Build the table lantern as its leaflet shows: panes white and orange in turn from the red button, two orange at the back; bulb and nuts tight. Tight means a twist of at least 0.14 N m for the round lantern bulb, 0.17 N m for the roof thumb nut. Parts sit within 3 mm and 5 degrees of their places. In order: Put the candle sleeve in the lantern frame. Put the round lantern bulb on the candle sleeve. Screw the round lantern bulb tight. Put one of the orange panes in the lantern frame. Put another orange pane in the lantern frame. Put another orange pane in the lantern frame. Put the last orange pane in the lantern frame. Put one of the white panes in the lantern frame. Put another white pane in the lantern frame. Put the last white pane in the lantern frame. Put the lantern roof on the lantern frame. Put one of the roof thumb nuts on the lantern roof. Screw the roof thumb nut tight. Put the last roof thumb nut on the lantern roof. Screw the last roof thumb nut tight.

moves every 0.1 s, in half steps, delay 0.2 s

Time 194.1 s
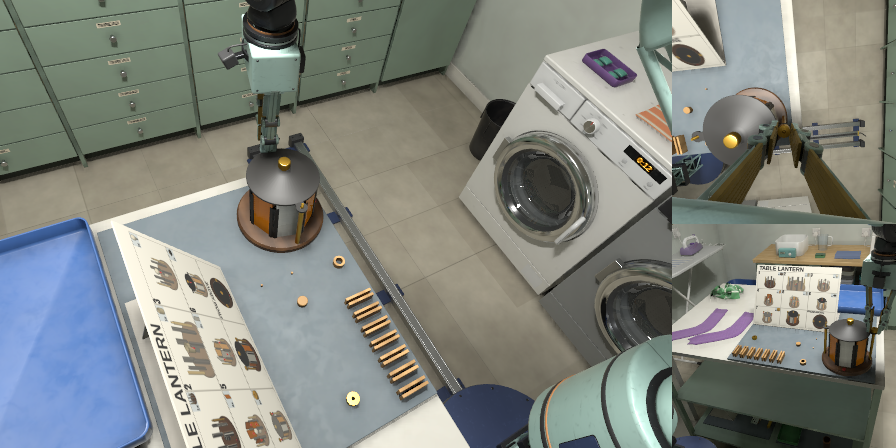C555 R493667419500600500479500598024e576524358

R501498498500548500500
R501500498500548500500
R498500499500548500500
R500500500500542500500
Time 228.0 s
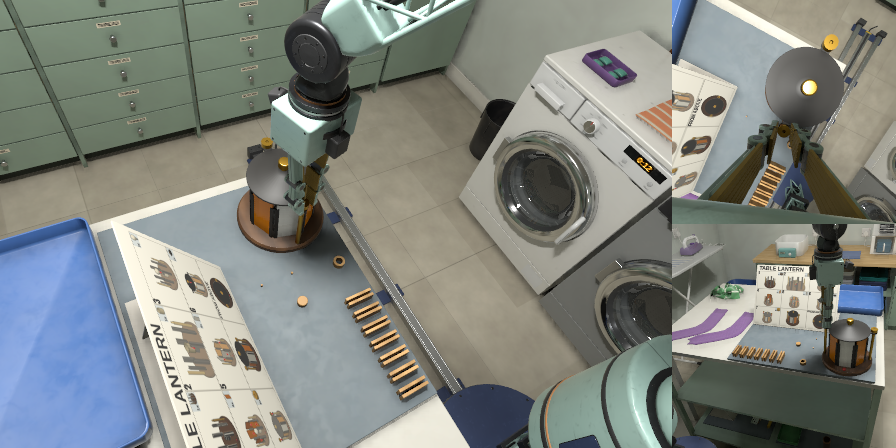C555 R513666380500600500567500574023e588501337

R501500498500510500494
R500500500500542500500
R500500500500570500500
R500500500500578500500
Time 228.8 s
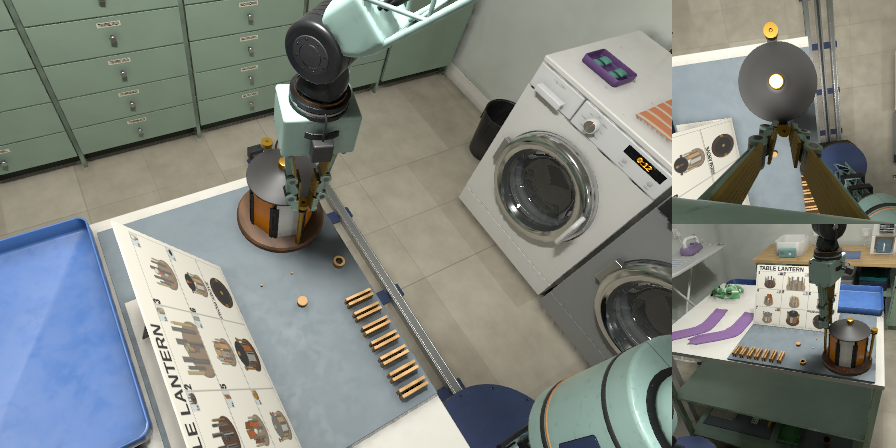C555 R513666380500600500599500515022e588501337

R500500500500580500500
R500500500500580500500
R500500500500580500500
R500500500500578500500
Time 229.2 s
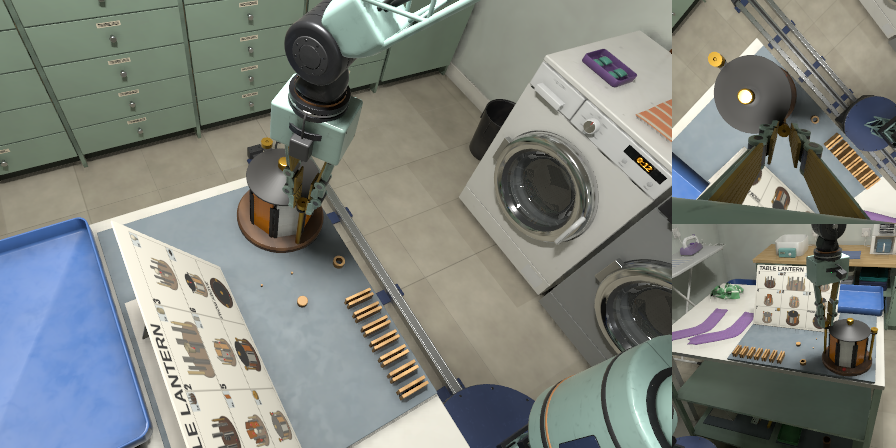C555 R513666380500600500589500455022e588501336

R500500500500578500500
R500500500499580502500
R500500500499580502500
R500500500500580500500
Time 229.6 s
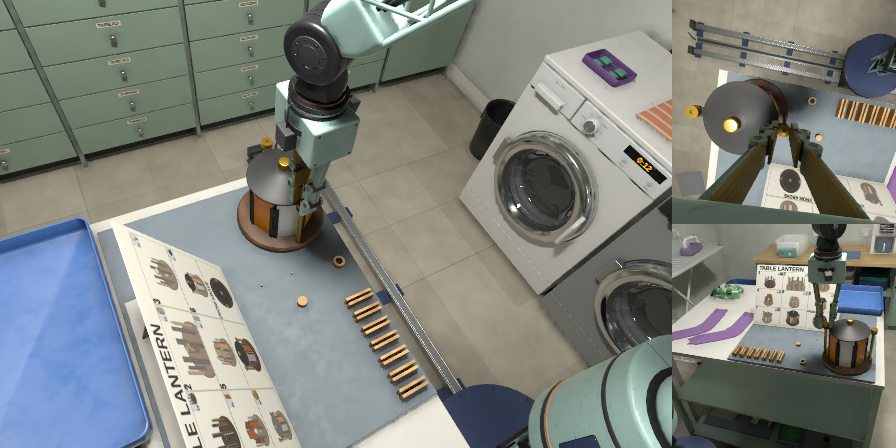C555 R513666380500600500547500412022e587501336

R500500500500580500500
R500500500500580500500
R500500500500580500500
R500500500500578500500
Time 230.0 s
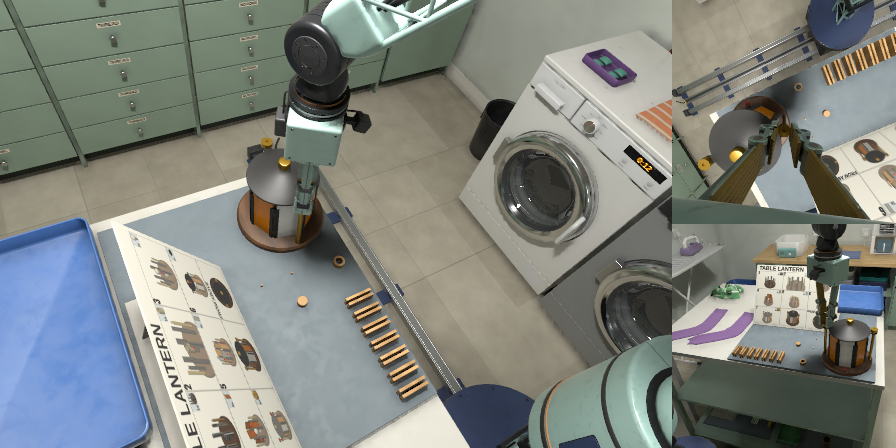C555 R513666380500600500486500401022e588501336

R501500498499578502500
R501500498500580500500
R500500500500580500500
R500500500497580500500
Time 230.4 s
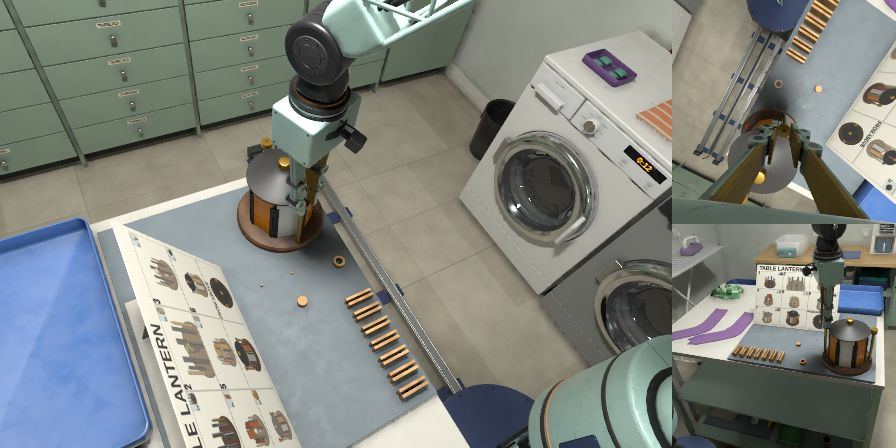C555 R514666380499600500432500427022e588501337

R500502500499580502500
R500500500500580500500
R500500500500580500500
R500500500500580500500
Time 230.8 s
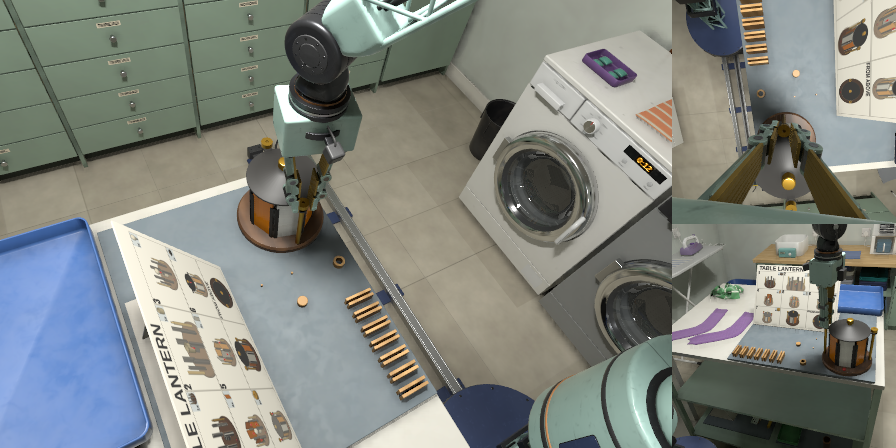C555 R514666380500600500402500481022e588501337

R500500500500578500500
R500500500500578500500
R500500500499580502500
R501500498499580502500
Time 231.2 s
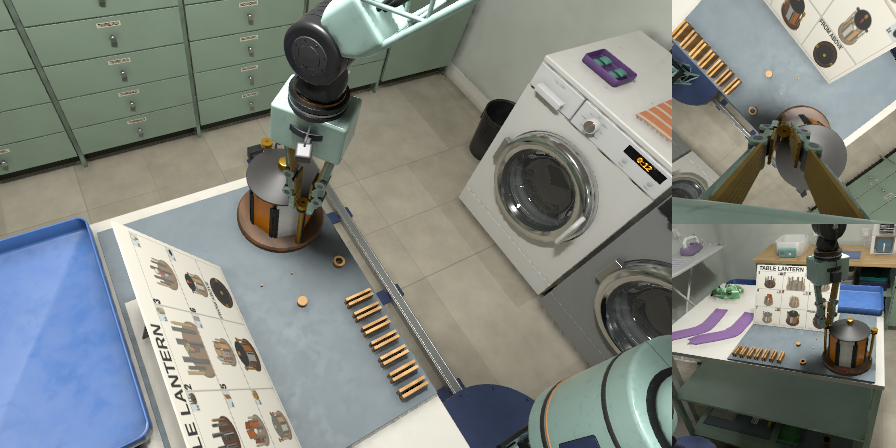C555 R514666380500600501409500541022e587501336

R501498498499580502500
R501498498500580500500
R501500498498580499500
R501500498500578500500
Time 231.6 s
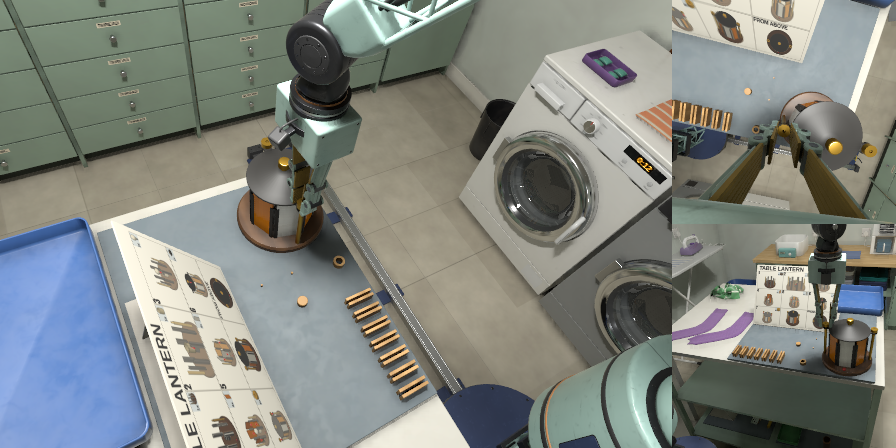C555 R514667380499600500450499587022e588501337

R501500498500580500500
R501500498500580500500
R503500500498564499500
R503500500498530499500
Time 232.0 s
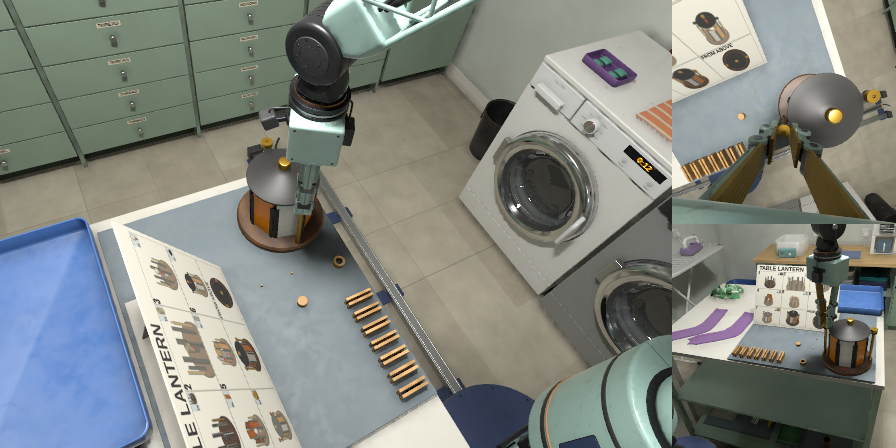C555 R513667380500600501510499600022e588501336

R503500500500508500500
hold
hold
R500500500
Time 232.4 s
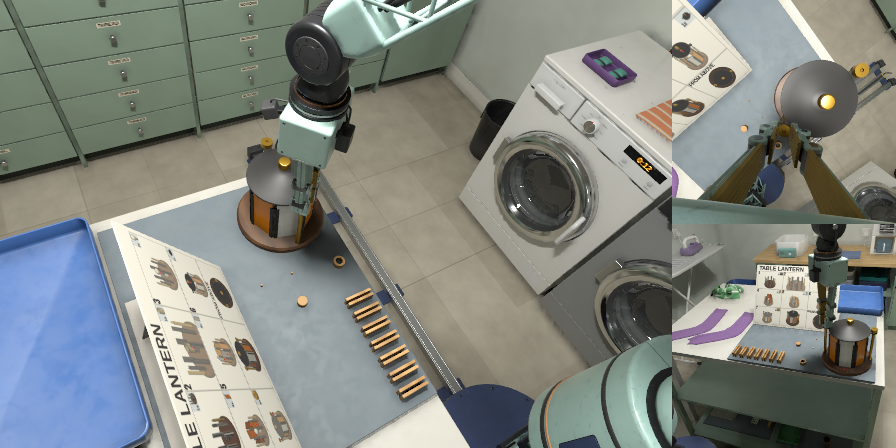C555 R513667380499600501531499595022e588501336

R500500500500500500500
hold
hold
hold
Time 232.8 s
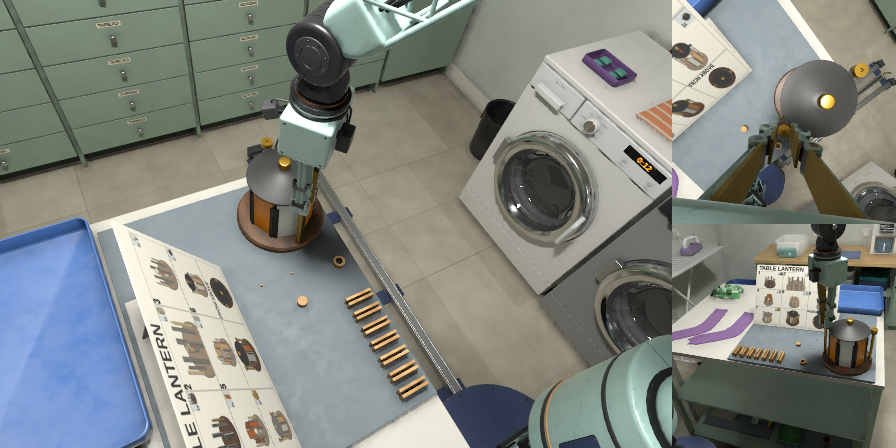C555 R513667380499600501532500595022e588500336

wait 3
R500500500498470499515
R500500500498442499508
R500502500500434500500
R501502498500430500500
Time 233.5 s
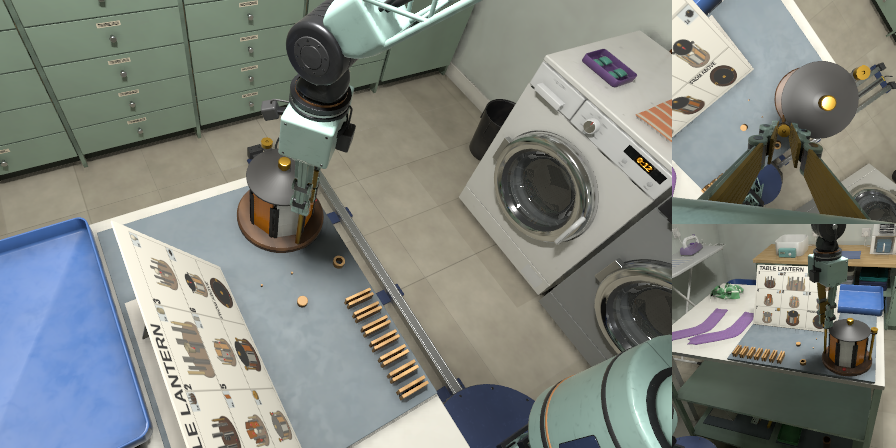C555 R513667380500600500523500597022e588501337

R501500498500424500500
R500498500500420500500
R500500500500420500500
R500502500500420500500
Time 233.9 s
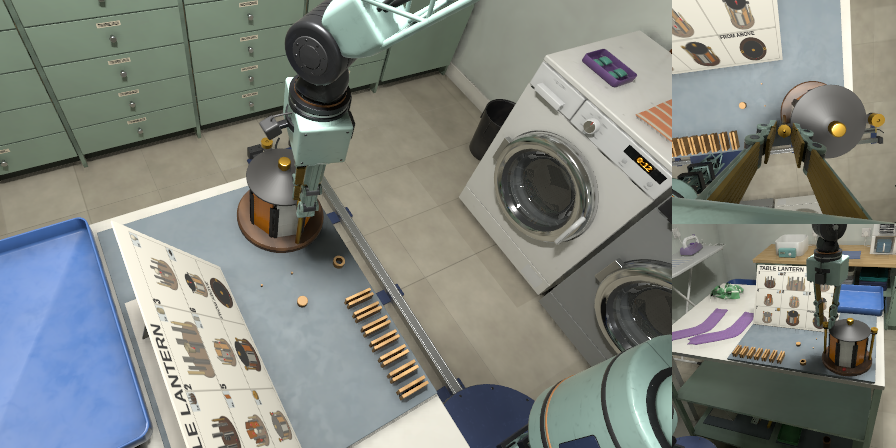C555 R514667380500600500468500595031e588501337

R502500501500420500500
R502498501500422500500
R500500500500422500500
R498500499500420500500
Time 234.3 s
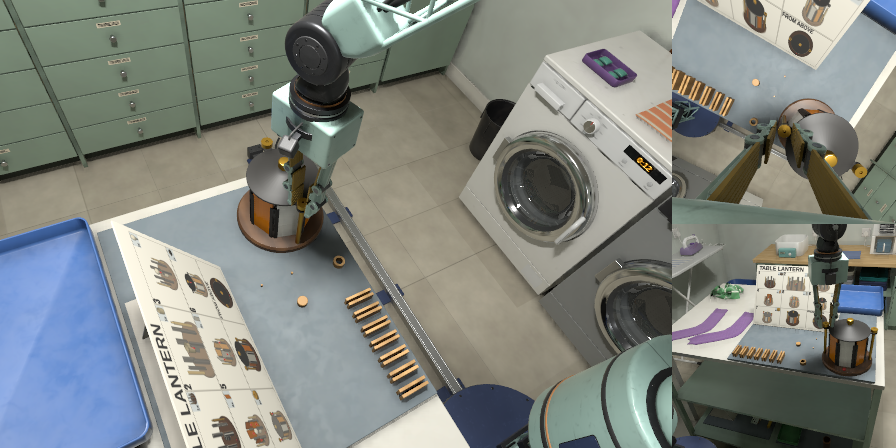C555 R514667380500600500419500558031e588501337

R498500499500420500500
R500500500500420500500
R500500500500420500500
R500500500500422500500
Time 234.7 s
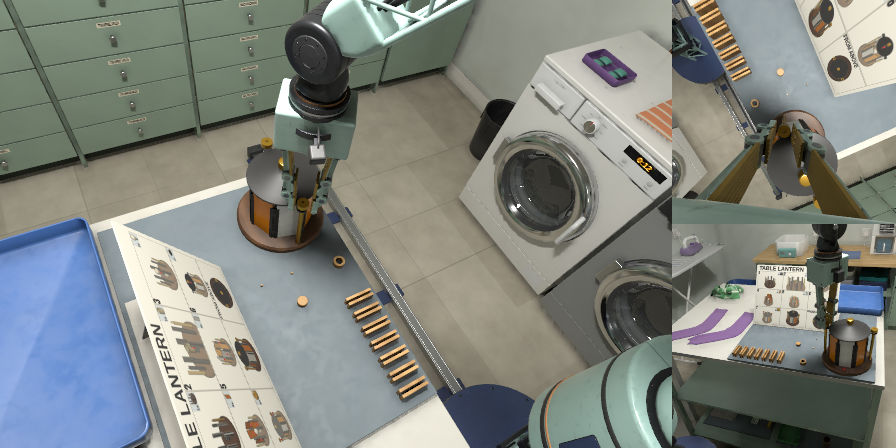C555 R514667380500600500400500501031e588501337

R500500500500422500500
R500500500500420500500
R500500500500420500500
R500500500500422500500
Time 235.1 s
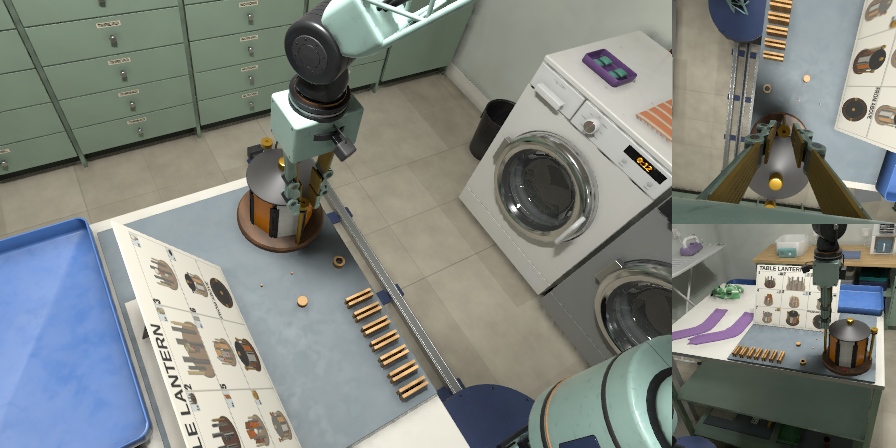C555 R514667380500600500418500443031e587501337

R502500501500420500500
R502500501502420501500
R500500500502422501500
R498500499500422500500
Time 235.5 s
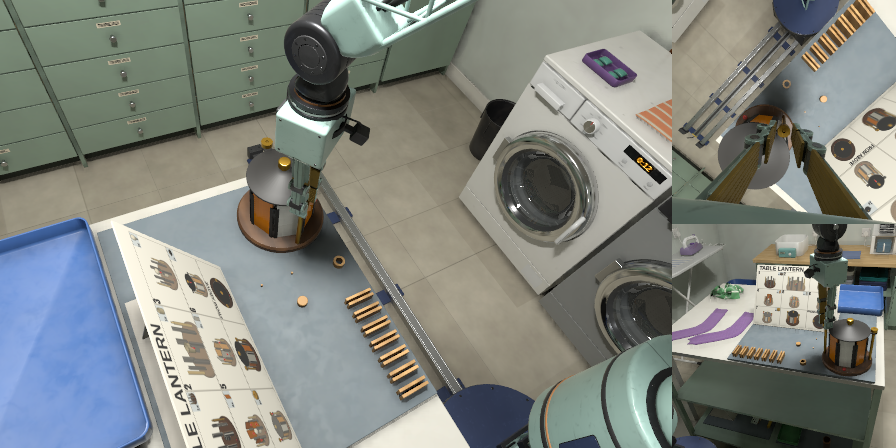C555 R514667380500600500467500406031e587501337

R500500500500420500500
R500500500500420500500
R500500500500420500500
R500500500500420500500
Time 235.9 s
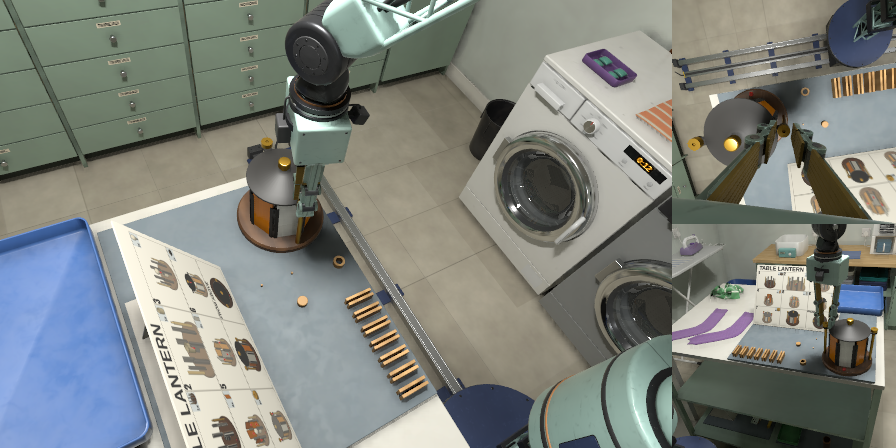C555 R514667380500600500528500404031e588501337

R500500500500422500500
R500498500500422500500
R500500500500420500500
R500500500502420501500
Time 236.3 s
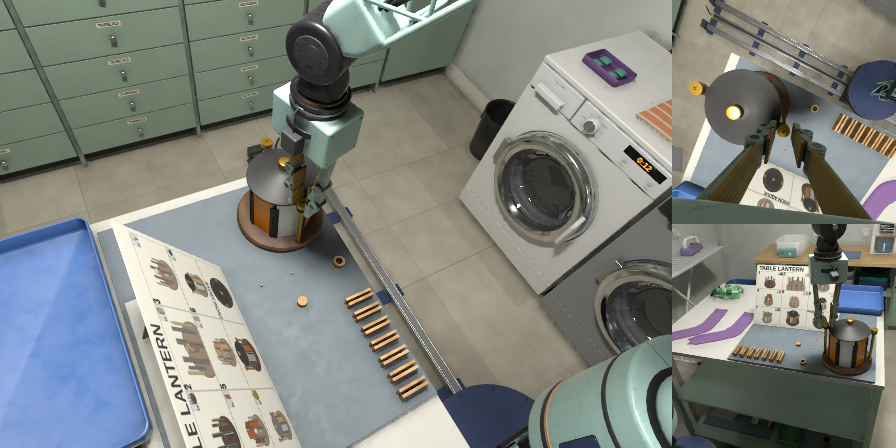C555 R514667380500600500578500438031e588501337

R498500499502422501500
R498500499500420500500
R499500502500420500500
R500502503500422500500
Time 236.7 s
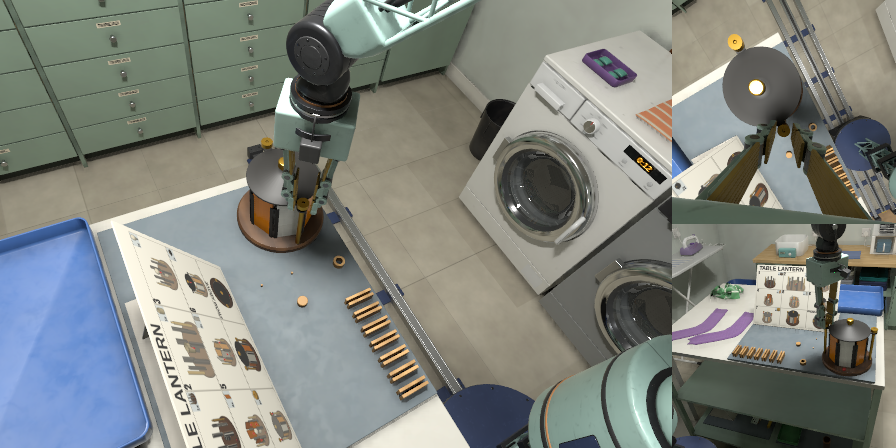C555 R513667380500600500600500495031e588501337

R500500500500420500500
R501500498500420500500
R501498498500442500500
R500500500500476500500
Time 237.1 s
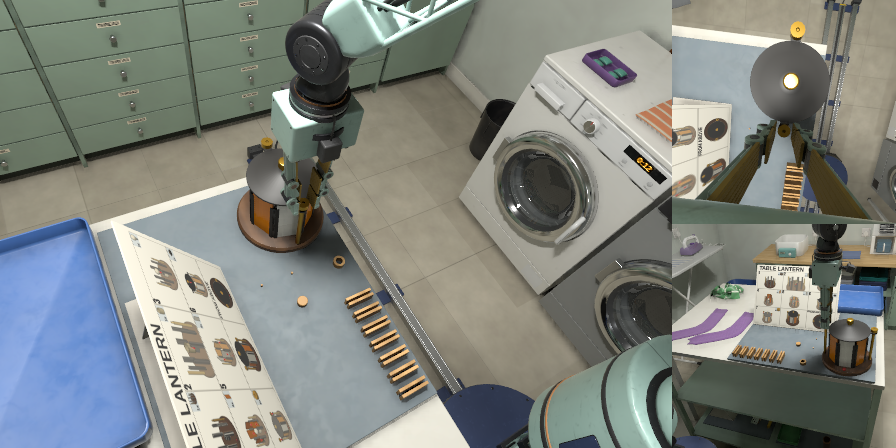C555 R513667380500600500584500554031e588501337

hold
hold
R500500500500506500488
R500500500500534500500
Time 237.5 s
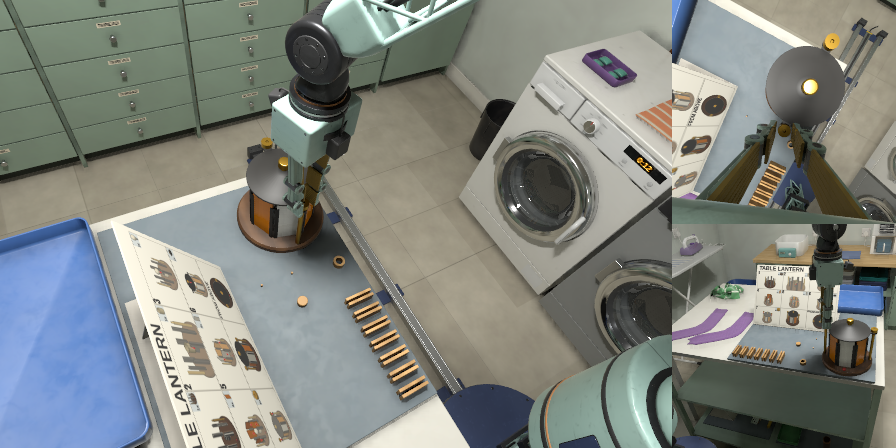C555 R513667380500600500567500574031e588501337

R502500501500566500500
R502500501500578500500
R500500500500580500500
R500500500500580500500
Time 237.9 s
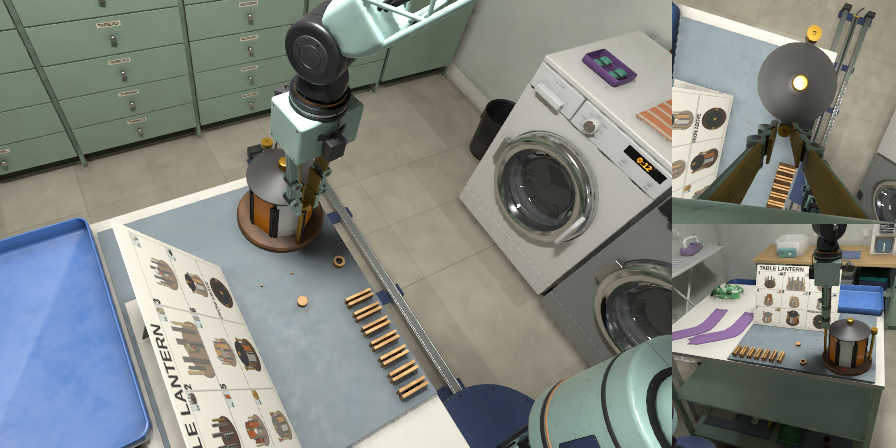C555 R513667380500600500584500554023e588501337

R500500500500580500495
R500500500500580500500
R500500500500578500500
R500500500500578500500
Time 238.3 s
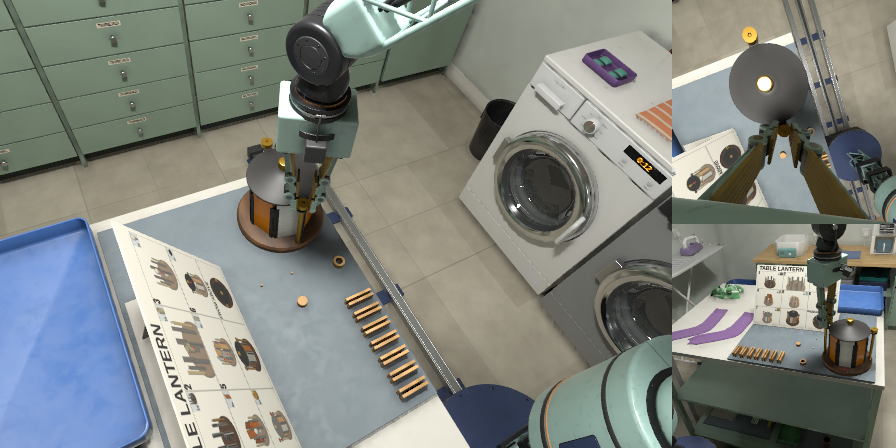C555 R513667380500600500600500495022e588501337

R500500500500580500500
R501502498500580500500
R501500498500580500500
R501500498500580500500
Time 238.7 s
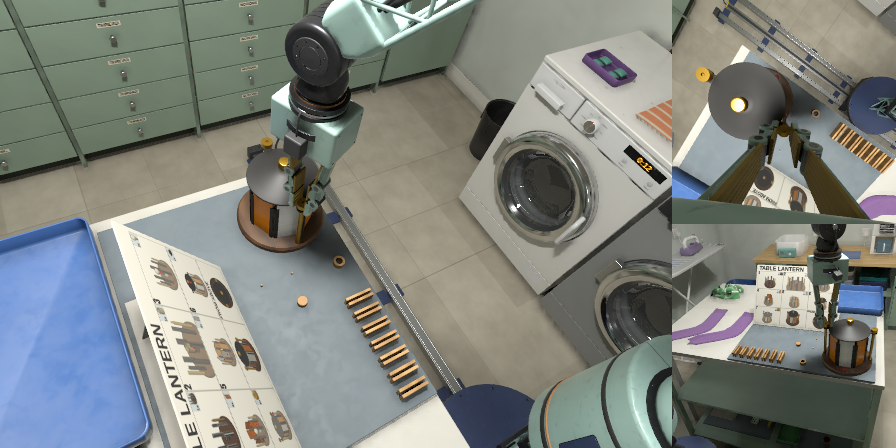C555 R513667380500600500578500438022e588501337

R501500498500578500500
R501500498500580500500
R501500498500580500500
R501500498499580502500
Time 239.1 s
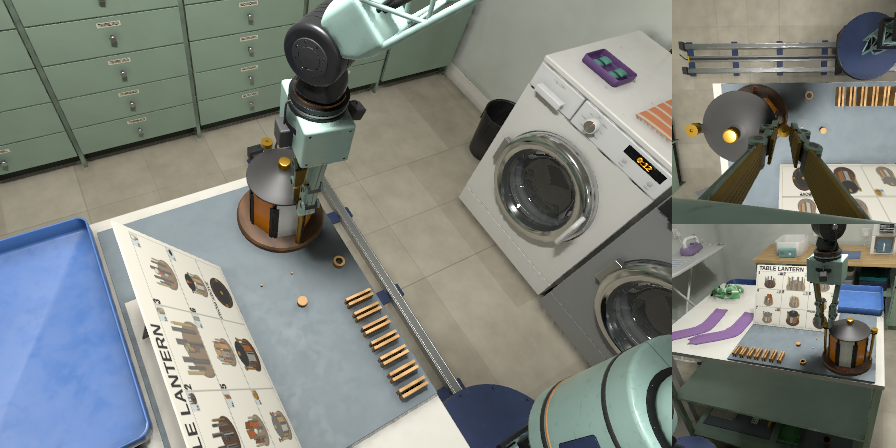C555 R513667380500600500528500404022e587501336

R501500498499580502500
R501500498500578500500
R500500497498578499500
R500500497498580499500
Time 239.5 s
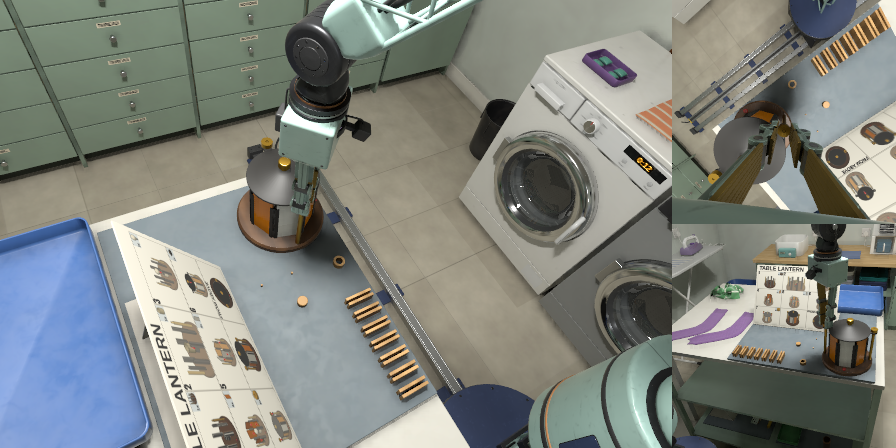C555 R513667380499600501467500406022e588501336

R500500497497580500500
R500500497499580502500
R500498500499580502500
R498500499500580500500
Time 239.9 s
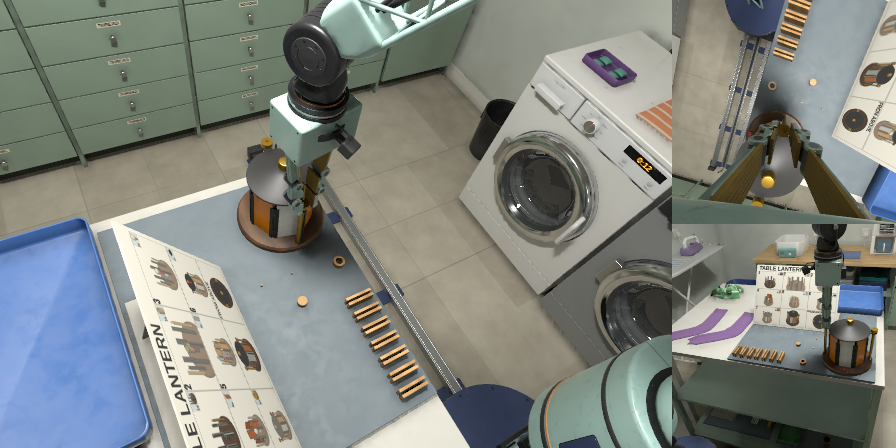C555 R513667380500600500418500442022e587501337

R500500497499580502500
R500500497499578502500
R500500500499578502500
R500500500500580500500
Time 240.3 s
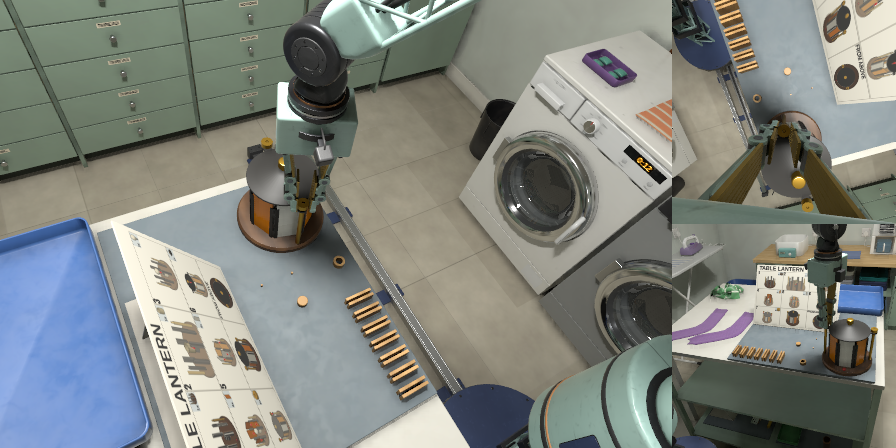C555 R514667380500600501400500501022e587501337

R500500500500580500500
R500500497499580502500
R500500500499580502500
R500500500499580502500
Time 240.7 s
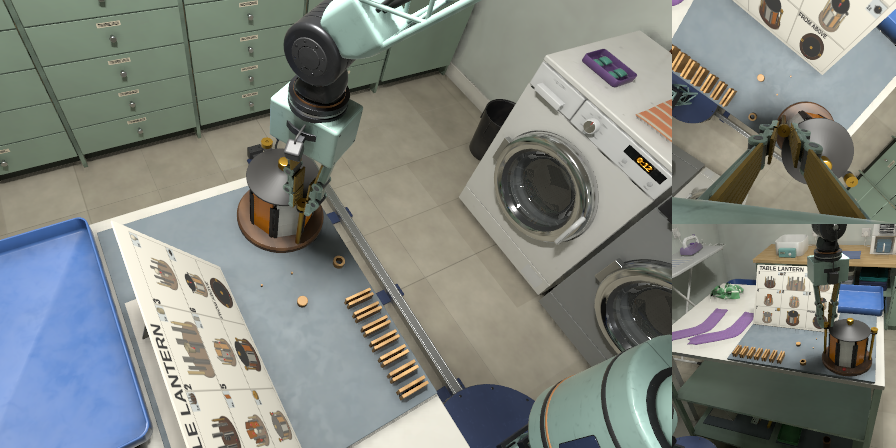C555 R514667380500600501419500558022e587501337

R500500500500580500500
R498500499500580500500
R498500499500578500500
R500500500500578500500
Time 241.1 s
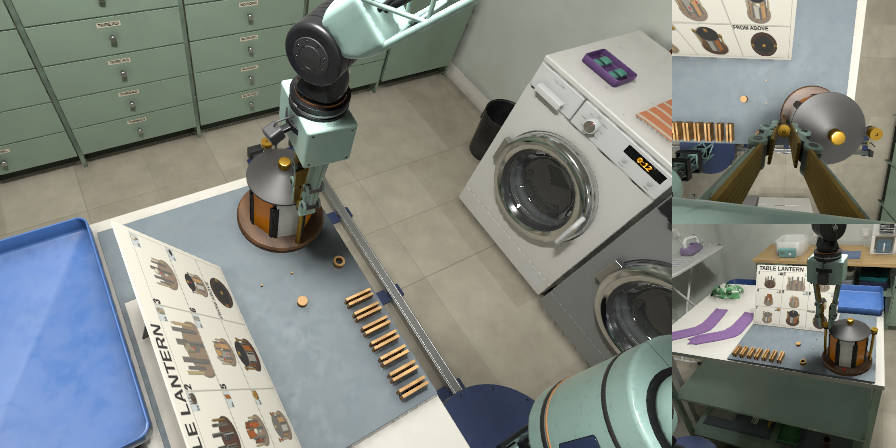C555 R514667380500600500468500595022e587501337

R500500500500570500500
R500500500500540500500
hold
hold
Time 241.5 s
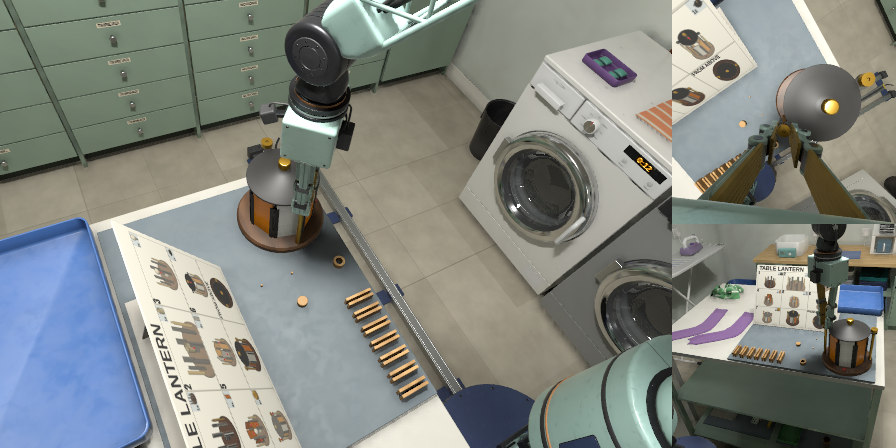C555 R513667380500600500526500597022e587501337

R500500500500464500514
R498500499500430500508
R498500499500420500500
R500500500500420500500
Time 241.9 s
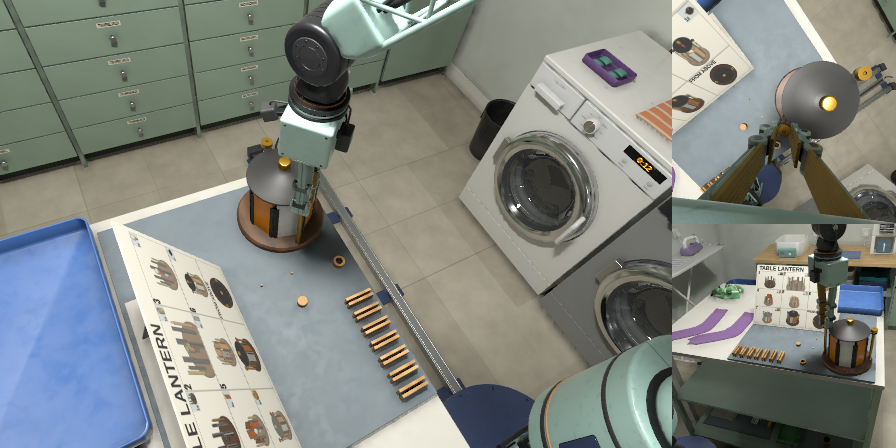C555 R513667380500600500520500598022e587501337

R500500500500420500500
R500500500500420500500
R500500500500422500500
R502498501500422500500
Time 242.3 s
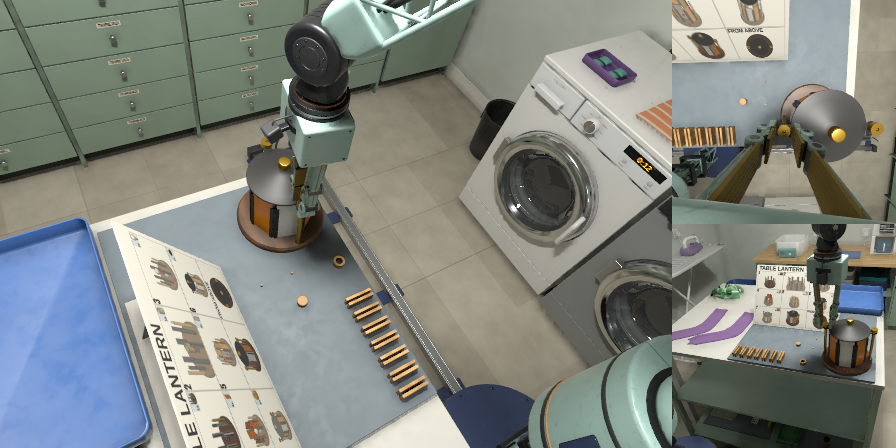C555 R513667380500600500459500591031e587501337

R500498500500420500500
R500500500500420500500
R500502500500420500500
R500502500500420500500
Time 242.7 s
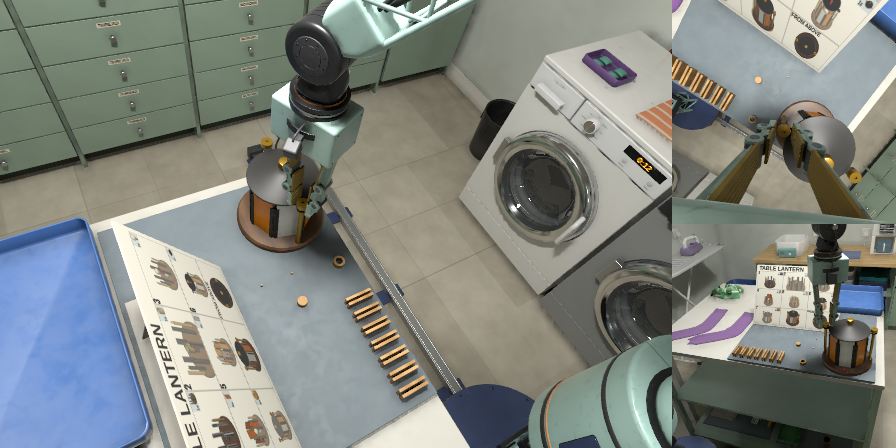C555 R514667380499600500414499551031e588501337

R500500500500422500500
R500498500500422500500
R500498500500420500500
R500500500501420498500
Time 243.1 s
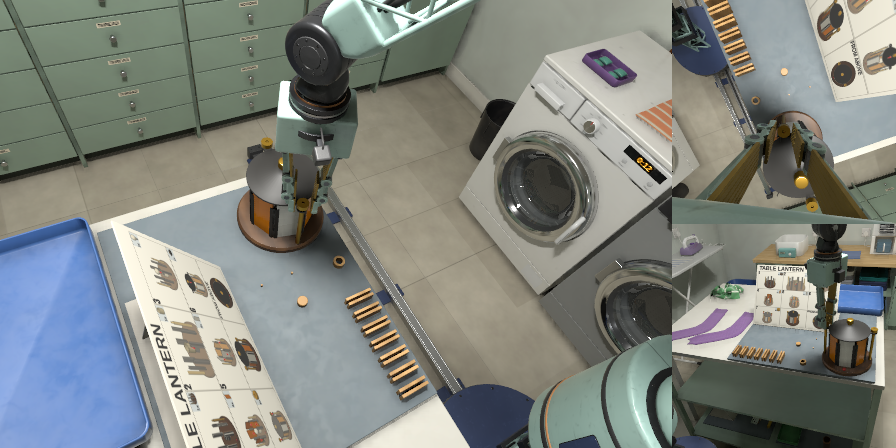C555 R514667380499600500400499492031e588501337

R500502500501420498500
R501500498500420500500
R500500500500422500500
R500500500500422500500
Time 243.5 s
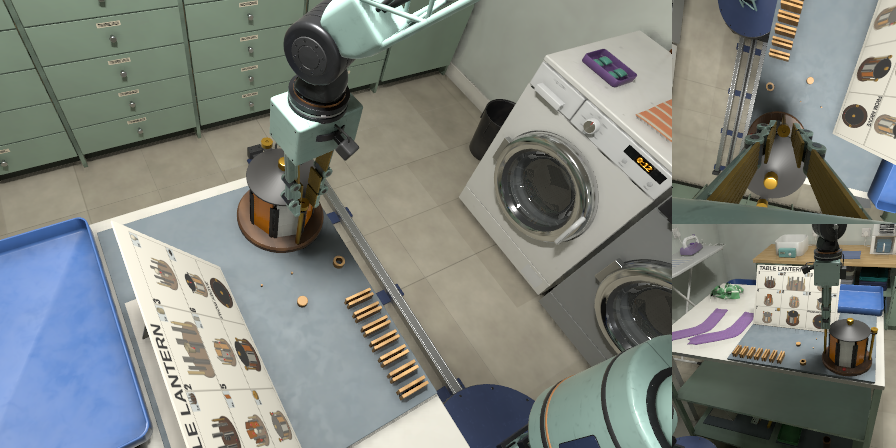C555 R513667380500600500424500435031e587501337

R500500500500420500500
R502500501500420500500
R500500500500422500500
R500502500500422500500
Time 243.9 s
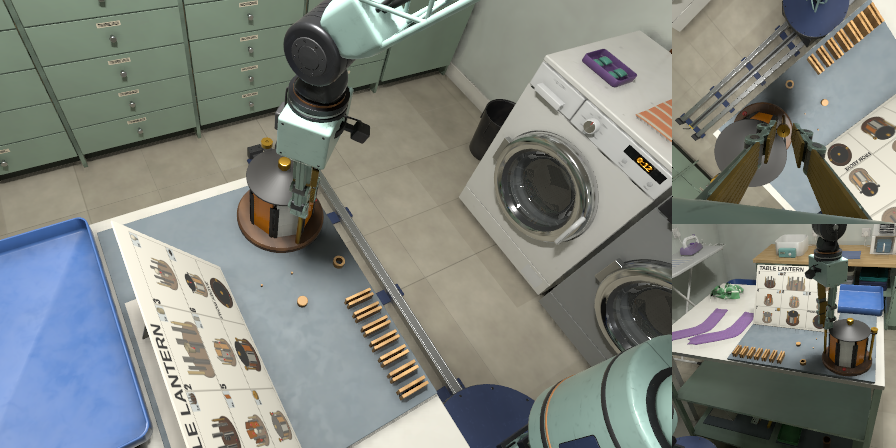C555 R514667380500600500476500403031e587501337

R500500500500420500500
R500500500500420500500
R500500500500420500500
R500500500500420500500
